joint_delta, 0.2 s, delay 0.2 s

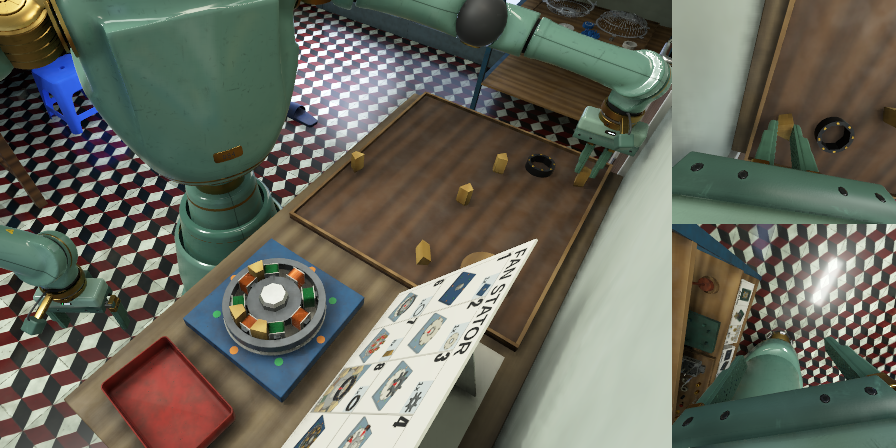R joints 70 71 -125 119 -155 54 -92, 250 -350 686, 0 0 -100, -49 -87 0, 108. L joints 77 52 -59 24 104 -102 -58, 507 639 873, -1 -1 -100, -86 -51 1, 18. Torso joints 305. Base. Camera 863 -155 1491, -57 33 -75, 48 88 1

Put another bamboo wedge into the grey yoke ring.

L503496500491498502495491 B500500500
